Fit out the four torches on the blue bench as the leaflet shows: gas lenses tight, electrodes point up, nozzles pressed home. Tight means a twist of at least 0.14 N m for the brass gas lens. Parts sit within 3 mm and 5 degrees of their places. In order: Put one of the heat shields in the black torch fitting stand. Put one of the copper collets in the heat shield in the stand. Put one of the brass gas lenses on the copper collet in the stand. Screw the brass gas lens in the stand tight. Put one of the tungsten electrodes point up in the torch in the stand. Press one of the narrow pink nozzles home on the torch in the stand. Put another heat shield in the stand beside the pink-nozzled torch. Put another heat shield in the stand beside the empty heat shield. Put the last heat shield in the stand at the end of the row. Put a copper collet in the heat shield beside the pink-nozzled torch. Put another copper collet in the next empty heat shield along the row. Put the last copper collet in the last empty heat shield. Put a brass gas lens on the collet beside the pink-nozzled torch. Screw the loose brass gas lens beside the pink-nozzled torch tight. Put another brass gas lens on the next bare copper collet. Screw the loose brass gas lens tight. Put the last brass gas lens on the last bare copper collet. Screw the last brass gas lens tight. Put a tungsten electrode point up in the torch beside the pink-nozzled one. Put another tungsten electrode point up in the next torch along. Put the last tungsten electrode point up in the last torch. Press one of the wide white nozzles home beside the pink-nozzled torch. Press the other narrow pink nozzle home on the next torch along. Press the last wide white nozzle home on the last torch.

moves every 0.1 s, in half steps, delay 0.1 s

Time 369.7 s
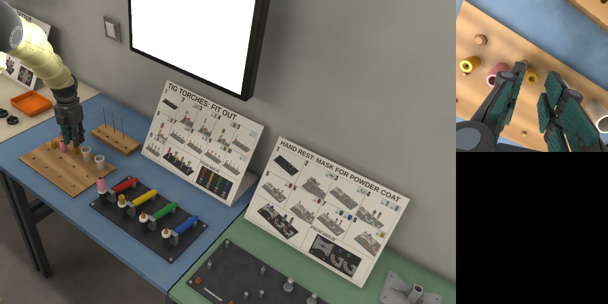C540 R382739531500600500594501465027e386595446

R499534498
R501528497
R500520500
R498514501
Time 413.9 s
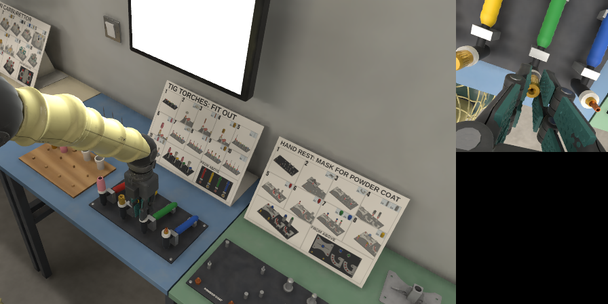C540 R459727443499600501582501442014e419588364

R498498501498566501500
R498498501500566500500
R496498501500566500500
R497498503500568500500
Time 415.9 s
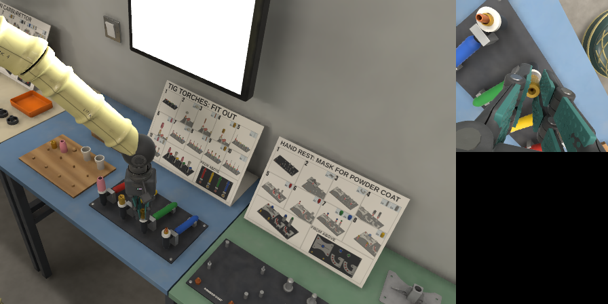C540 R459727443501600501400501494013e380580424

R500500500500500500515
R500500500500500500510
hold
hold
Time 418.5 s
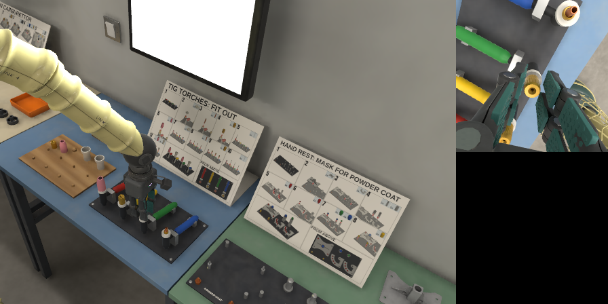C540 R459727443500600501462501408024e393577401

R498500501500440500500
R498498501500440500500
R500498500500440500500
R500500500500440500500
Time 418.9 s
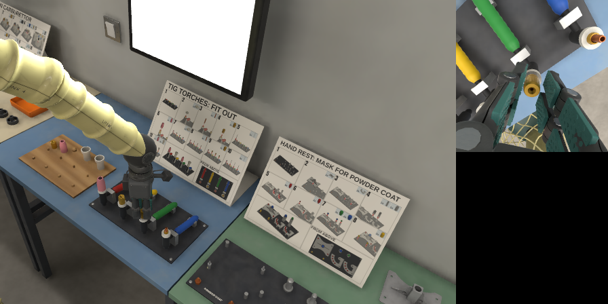C540 R459727443500600501507501400024e400578391

R499500503500440500500
R499500503500440500500
R498500501500440500500
R499500498500442500500
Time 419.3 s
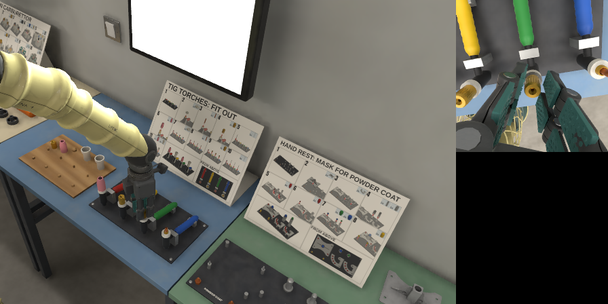C540 R459727444499600500552501414024e407580382

R500500500500442500500
R498500501500440500500
R498498501500440500500
R498498501500440500500
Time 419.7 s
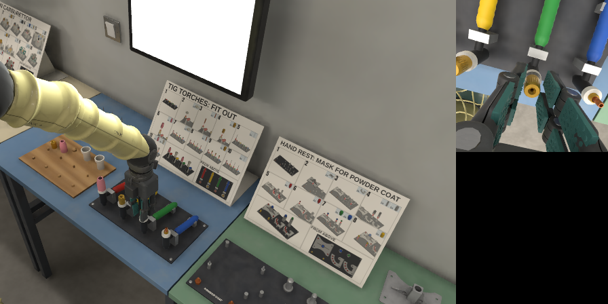C540 R459727443499600500584501446024e413584372

R500500500500440500500
R500500500500440500500
R500500500500440500500
R498500501500452500500
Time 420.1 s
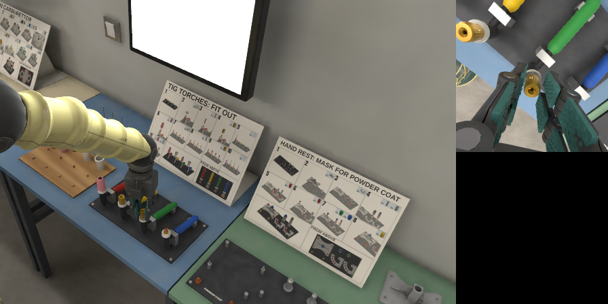C540 R459727443499600500600501490024e420589363

R498500501500476500500
hold
hold
hold
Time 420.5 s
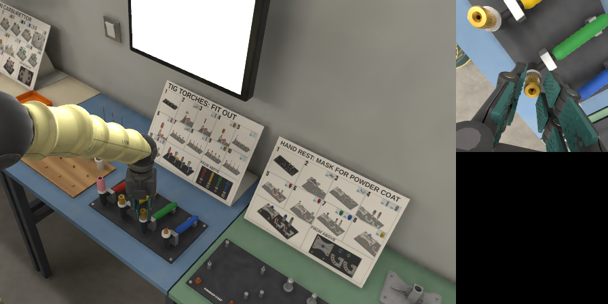C540 R459727443499600499600501507024e424592359

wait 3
R498498501500500500476
hold
R500500500
hold
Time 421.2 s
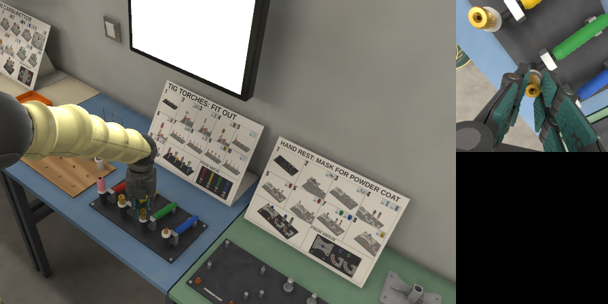C540 R459727443499600500600501507015e424592359

hold
hold
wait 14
R498498501500514500500
R498498501500540500500
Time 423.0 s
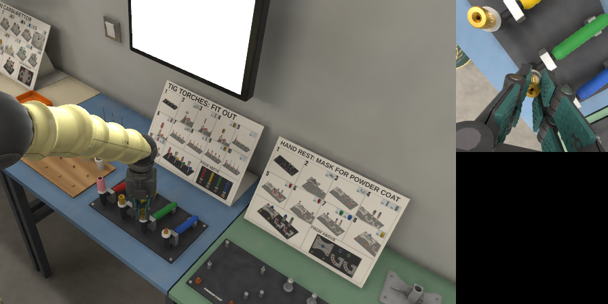C540 R459727443499600500600501507014e424592359

R498500501500558500500
R498500501500564500500
R499498503500564500500
R499498503500566500500
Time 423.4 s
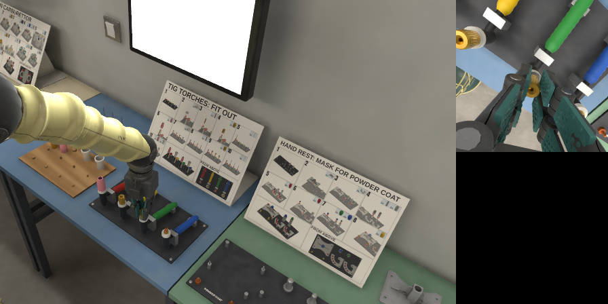C540 R459727443499600500595501469014e417587366

R499498503500568500500
R499498503498566501500
R499498503500566500500
R498498501500568500500
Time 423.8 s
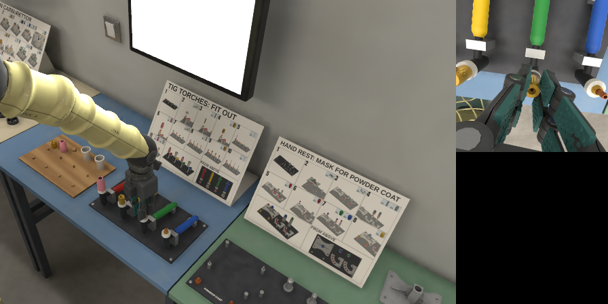C540 R459727443499600501568501426014e409581378

R498498501498570501500
R498498501498570501500
R498498501500570500500
R498498501500570500500
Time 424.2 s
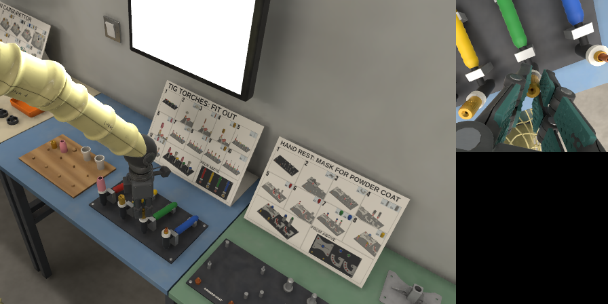C540 R459727443499600501521501402014e400578390

R498498501498570501500
R498498501498570501500
R498498501500570500500
R498498501500570500500
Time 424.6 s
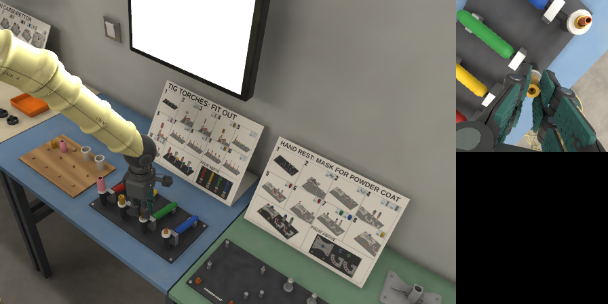C540 R459727443500600501467501405014e392577403

R498498501498570501500
R498498501498570501500
R498498501498570501500
R498498501498570501500
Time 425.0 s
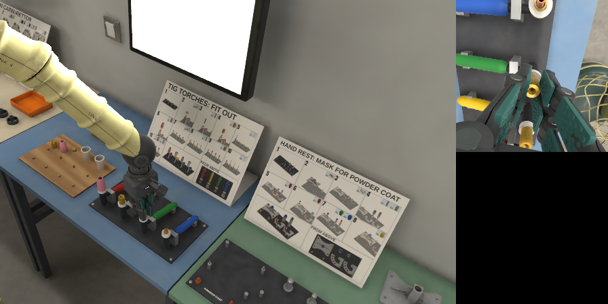C540 R459727443500600502423501436013e385578415

R498498501498572501500
R498498501498570501500
R498498501498548501500
hold
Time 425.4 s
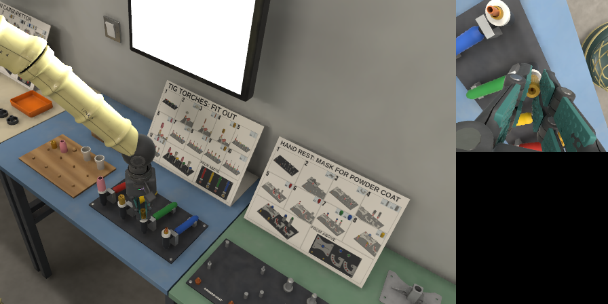C540 R459727443501600501401501485013e377582429

R498498501500502500500
hold
R498498501500500500514
R498498501500500500510
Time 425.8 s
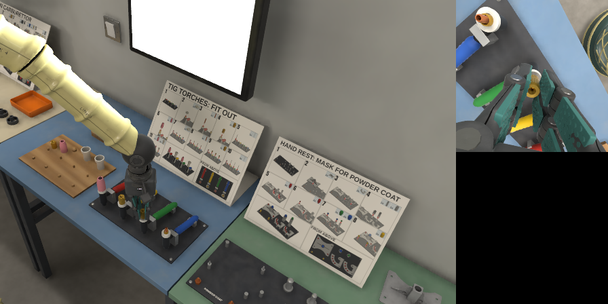C540 R459727443501600501400501494013e376583431

hold
hold
hold
hold
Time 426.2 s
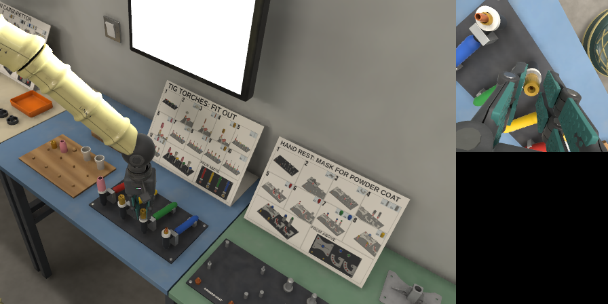C540 R459727444501600501400501494024e375583431

R500500500
hold
hold
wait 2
R498500501500492500500
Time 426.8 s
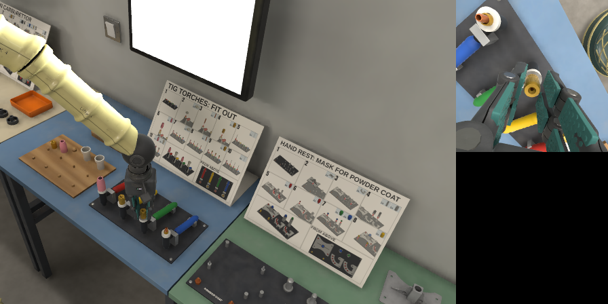C540 R459727443501600501400501494024e376583431

R500500500500468500500
R499500498500448500500
R499498498500440500500
R500498500500440500500
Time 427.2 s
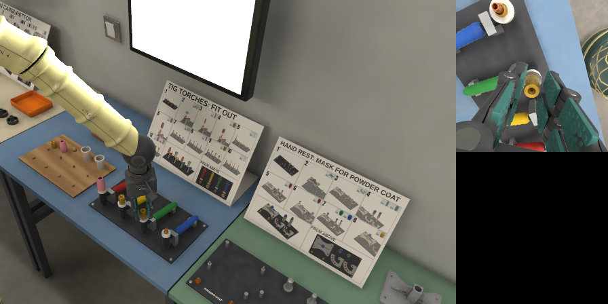C540 R459727443500600501406501467024e379581426

R501500502500440500500
R501500502500440500500
R498498501500440500500
R497498499500440500500
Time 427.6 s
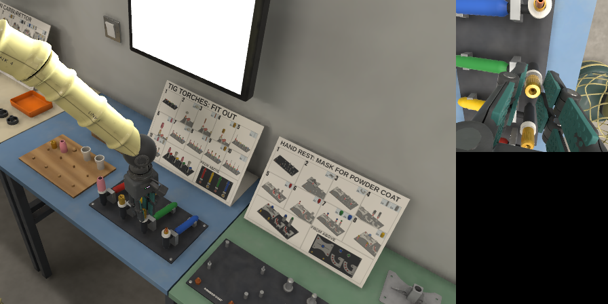C540 R459727443500600501431501428024e385578416

R498500501500440500500
R498500501500440500500
R500500500500440500500
R500498500500440500500
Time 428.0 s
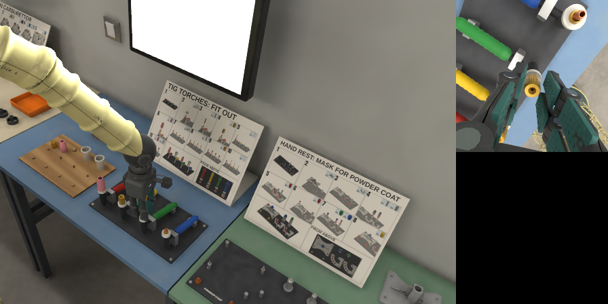C540 R459727443500600501470501404024e391577406

R500498500500440500500
R498500501500440500500
R500500500500442500500
R500500500500440500500
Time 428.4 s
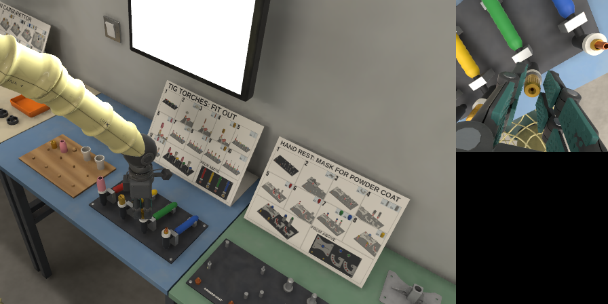C540 R459727443499600501516501401024e397578396

R500500500500440500500
R499500498500442500500
R498500501500440500500
R498498501500440500500
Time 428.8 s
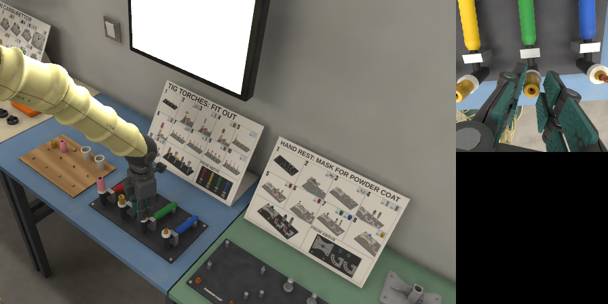C540 R459727443499600500559501419024e404579386

R500498500500440500500
R499500498500440500500
R498500501500440500500
R498500501500440500500
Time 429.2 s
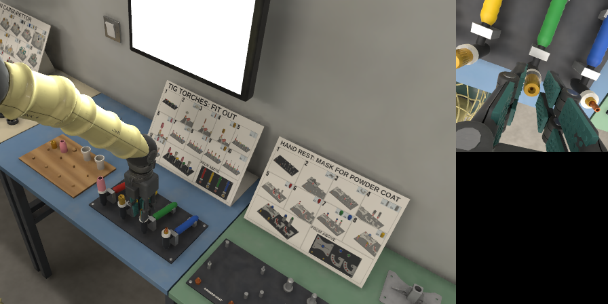C540 R459727443499600500589501454024e410582376

R498500501500440500500
R500500500500440500500
R500498500500448500500
R499498503500470500500
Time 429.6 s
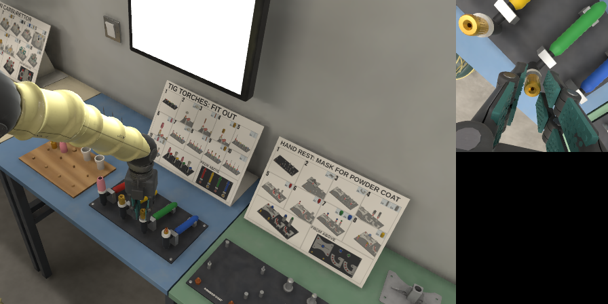C540 R459727443499600499600501498024e417587367

hold
hold
hold
hold
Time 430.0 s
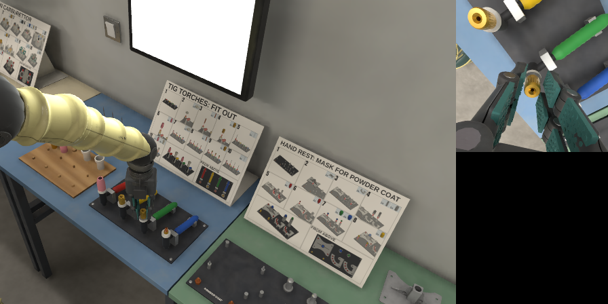C540 R459727443499600499600501506024e419588364

hold
R498500501
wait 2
R500500500500500500476
hold
